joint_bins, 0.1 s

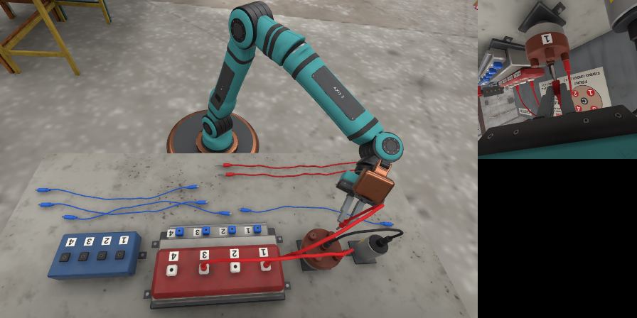R joints -17 12 96 -71 69 102, 842 32 171, 49 -78 -40, 85 53 0, 13. Base. Camera 892 -355 720, -50 32 -81, 44 89 8

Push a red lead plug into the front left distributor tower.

129 128 128 128 127 128 1 128 128 128
